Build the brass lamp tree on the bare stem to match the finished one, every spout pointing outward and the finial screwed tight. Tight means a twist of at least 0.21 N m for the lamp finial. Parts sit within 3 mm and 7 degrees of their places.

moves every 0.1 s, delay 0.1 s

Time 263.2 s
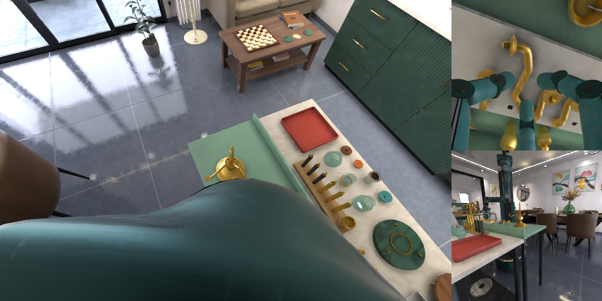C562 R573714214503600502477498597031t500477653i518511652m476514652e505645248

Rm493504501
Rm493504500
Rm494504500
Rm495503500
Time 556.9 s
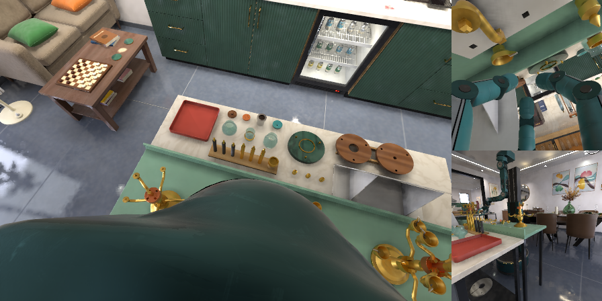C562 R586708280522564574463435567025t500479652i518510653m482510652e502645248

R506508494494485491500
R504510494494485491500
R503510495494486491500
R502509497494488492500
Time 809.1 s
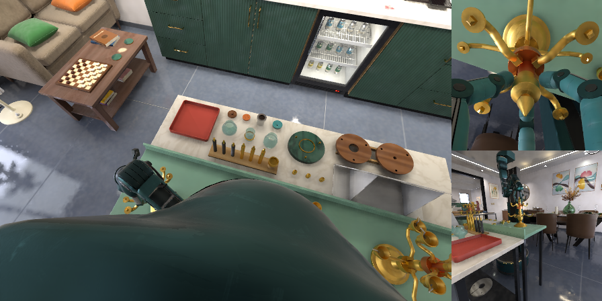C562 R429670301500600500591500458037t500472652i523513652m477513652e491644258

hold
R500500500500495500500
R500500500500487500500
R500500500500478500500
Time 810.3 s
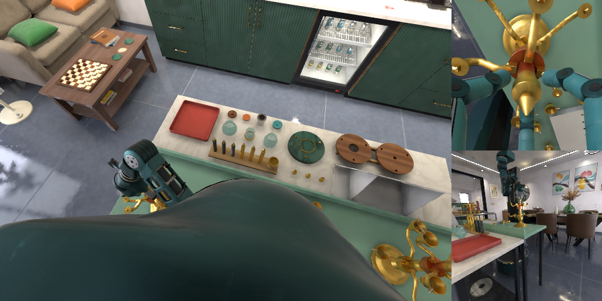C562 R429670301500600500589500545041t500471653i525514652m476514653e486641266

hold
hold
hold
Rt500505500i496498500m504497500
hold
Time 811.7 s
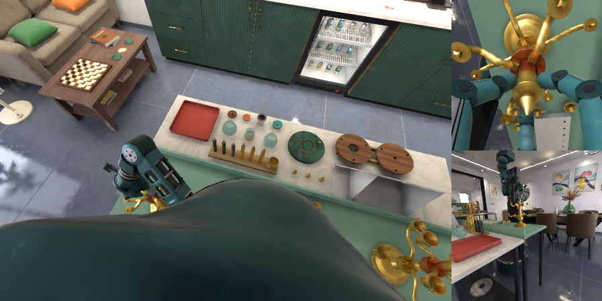C562 R429670301500600499581501559026t500479652i520511652m483510652e484640268

R500499500501510500500m519489489
R500499500500518500500
R500499500500523500500
R500499500500526500500
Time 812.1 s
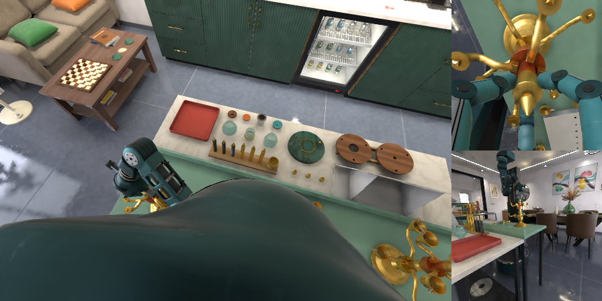C562 R429670301500600500590500544026t500479652i519511652m483510652e485641267

R501499500500529500500
R501499500500530500500
R501499500501530500500
R501499500501529500500
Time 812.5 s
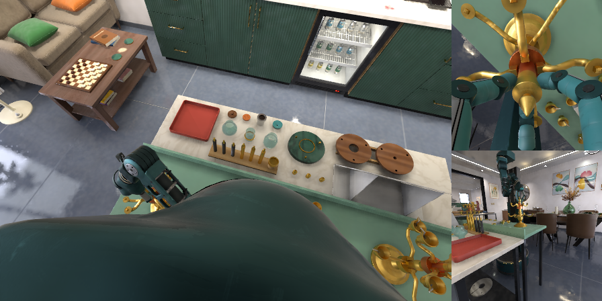C562 R429670301500600499600500505026t500479652i519511652m483510652e489643262

R501499500500528500500
R501499500500525500500
R501499500500521500500
R501499500501515500500
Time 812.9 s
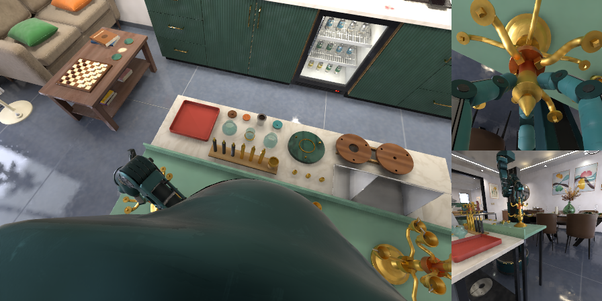C562 R429670301500600500594500467026t500479652i519511652m483510652e491643259

hold
R501499500500502500500
hold
hold
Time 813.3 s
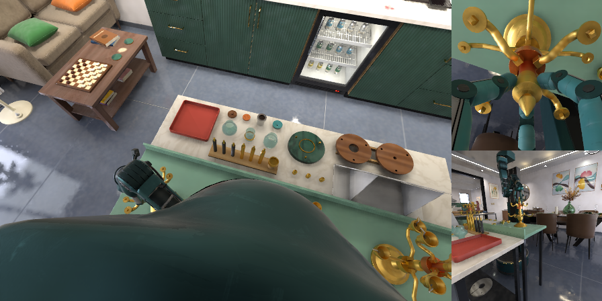C562 R428670301500600500591500458026t500479652i519511652m483510652e491644258

Rt500508497i490494496m510494495
Rt500499500i499500500m501500500
Ri501500500m499500500
Rt500499500i501501500m499501500
R501500500t500499499i502501499m499501499
Rt500498500i502501500m498501500
Rt500495500i504502500m495503500
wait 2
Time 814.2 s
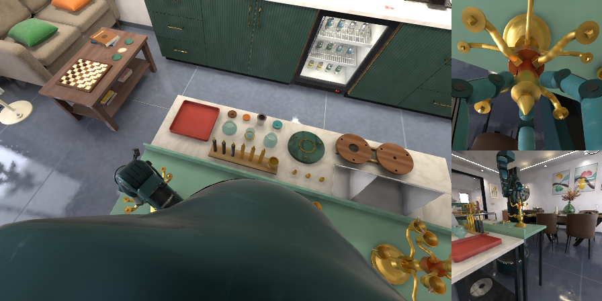C562 R429670301500600500591500458035t500474652i523513652m479512652e491644258

hold
R500500500500495500500
R500500500500487500500
R500500501500478500500
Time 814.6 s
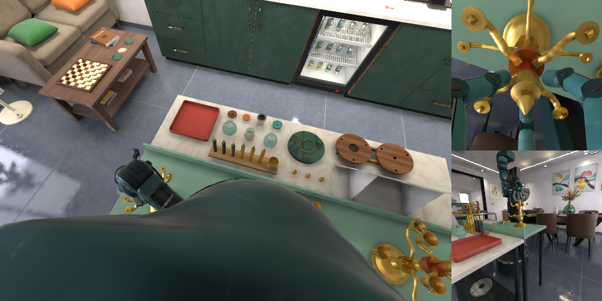C562 R429670301500600500592500460041t500471652i525514652m475514652e491643258

R500500501500471500500
R500500500500467500500
R500500500500465500500
R500500500500464500500
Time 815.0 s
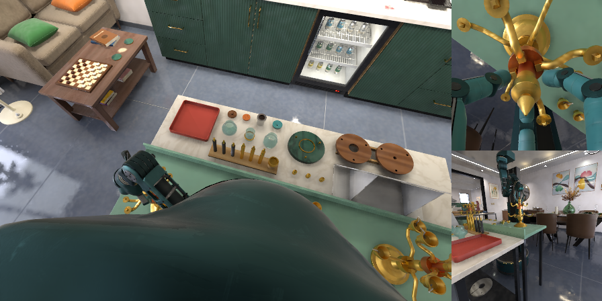C562 R429670301500600500600500497041t500471652i525514652m475514652e489643261

R500500500500465500500
R500500501499469500500
R500500501499473500500
R500500500500481500500
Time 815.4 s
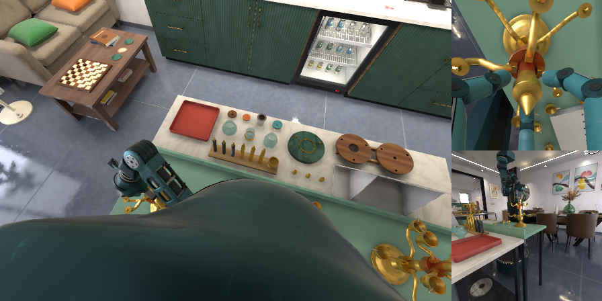C562 R429670301500600500590500544041t500471652i525514652m475514652e486641266

R500500500500491500500
hold
hold
hold
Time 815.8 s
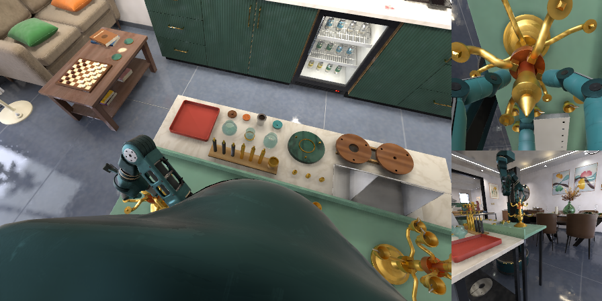C562 R429670301500600500580500559041t500471652i525514652m475514652e484640268

Rt500505500i496498500m504497500
hold
Rt500505500m504497500
Rt500505500i496498500m504497500
Rt500505500i496498500m504497500
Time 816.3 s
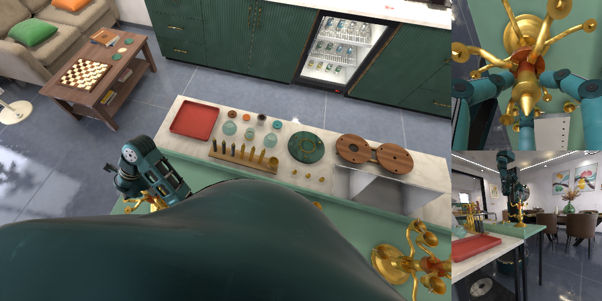C562 R429670301500600500581500559032t500476653i522513652m479512653e484640268

Rt500500499i496498500m505497500
R500500500500504500500t500504498i496497498m505497498
R500500500500511500500t500511495i488493494m512493493
R500500500500518500500t500517493i481489489m519489488
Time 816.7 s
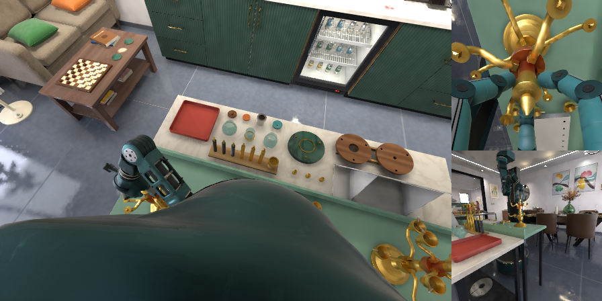C562 R429670301500600500582500558029t500477652i520512653m481511653e484641268

R500499500500522500500t500517492i481489489m520488488
R501499500500526500500
R501499500500529500500t500516493
R501499500500530500500
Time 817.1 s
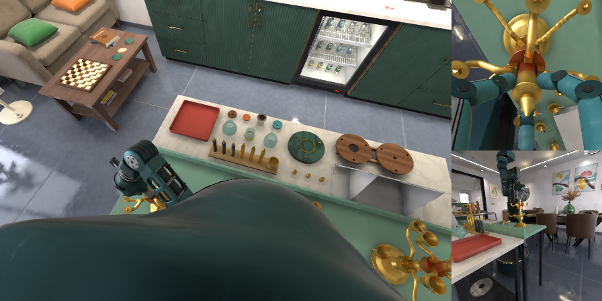C562 R429670301500600499595500531026t500478652i519511652m482510652e487642265

R501498500501530500500
R501498500501529500500
R501499500501528500500
R501498500500525500500
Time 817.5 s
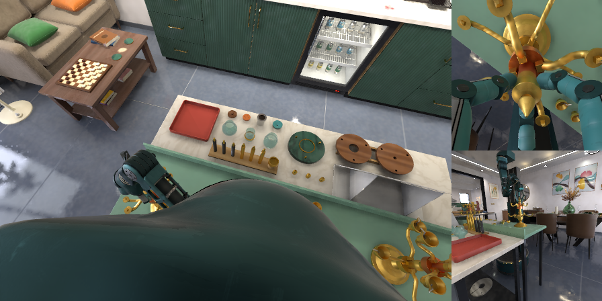C562 R429670301500600500599500489026t500478652i519511652m482510652e490643260

R501499500500521500500
R501499500500515500500
hold
hold
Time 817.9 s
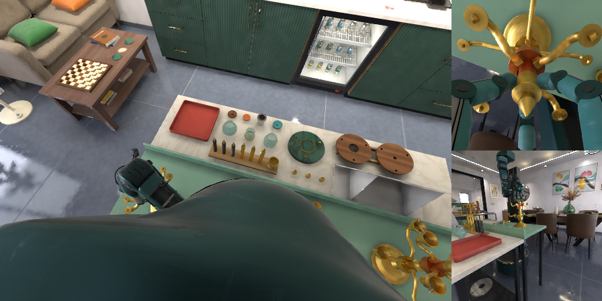C562 R429670301499600500591500460026t500478652i519511652m482510652e491644258

hold
Rt500508497i490494496m510494495
Rt500501500i499500500m501500500
Rt500499500i501500500m499500500
Rt500499500i501501500m499501500
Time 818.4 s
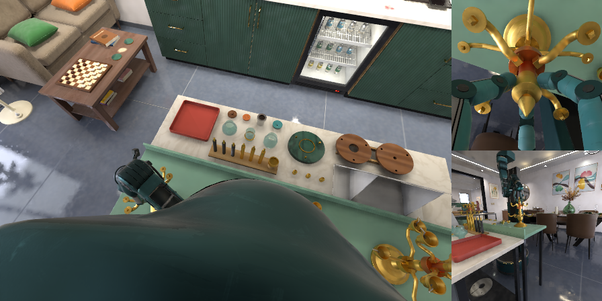C562 R429670301499600500591500458028t500477653i520511652m481511653e491644258

Rt500498499i502501499m499501499
Rt500498499m498501499
Rt500496500i504502500m495503500
hold
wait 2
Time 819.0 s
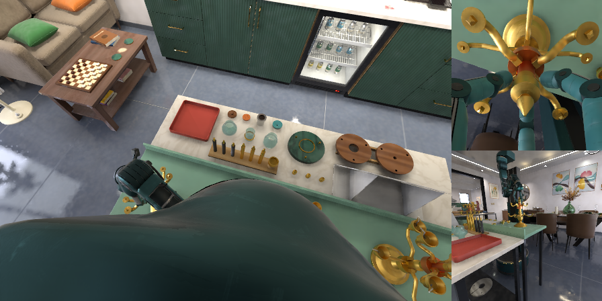C562 R429670301500600500591500458038t500472652i524514652m476514652e491644258

R500500500500496500500
R500500500500487500500
R500500500500478500500
R500500501500471500500
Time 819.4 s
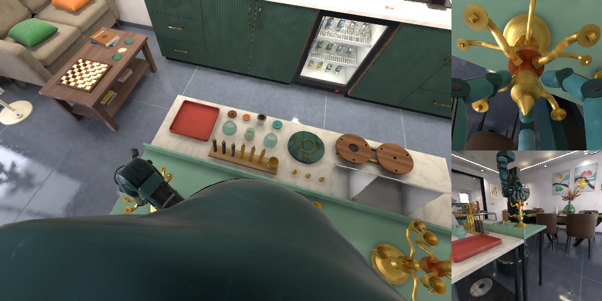C562 R429670301500600500594500466040t500471653i524514652m475514653e491643258

R500500501500467500500
R501500500500465500500
R500500500500465500500
R500500500500465500500
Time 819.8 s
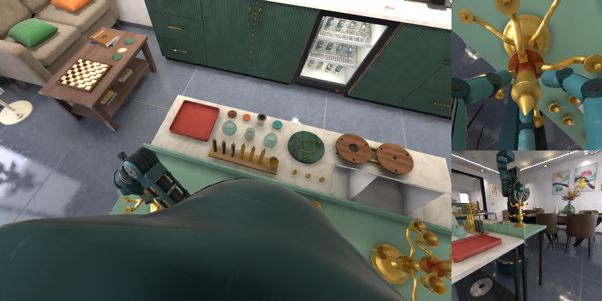C562 R429670301500600500600500510040t500471653i524514652m475514653e489643262

R500499500500468500500
R500500500499473500500
R500500500499481500500
hold
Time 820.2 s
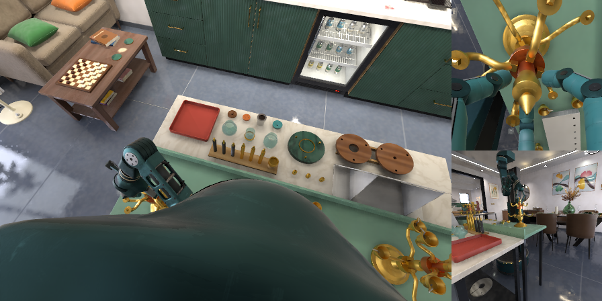C562 R429670301500600500585500553040t500471653i524514652m475514653e485641267

R500500500
hold
hold
Rt500503500i499499501m503499500
Rt500505500i497498501m504497500
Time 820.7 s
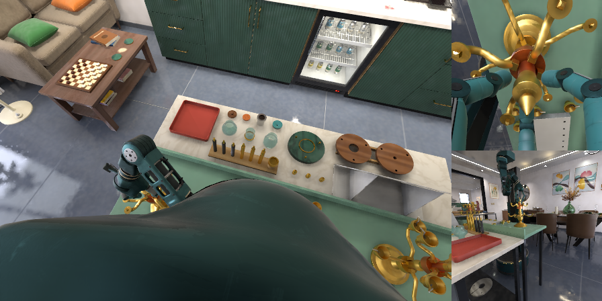C562 R429670301500600500581501559040t500472653i524514652m475514653e484640268

Rt500505500i496498500
Rt500505500i495497500m505497500
Rt500505500i495497500m505497500
Rt500501500i499500500m505497500
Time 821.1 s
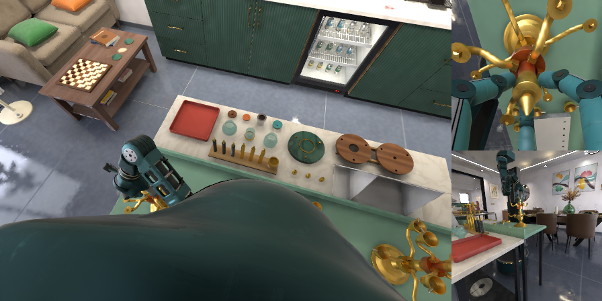C562 R428670301500600500581501559030t500477653i521512653m480511653e484640268

R501500500500501500500t500504498i495497498m504498498
R500500500500507500500t500510496i487493494m511493494
R500500500500514500500t500514494i484490492m515492492
R500500500500520500500
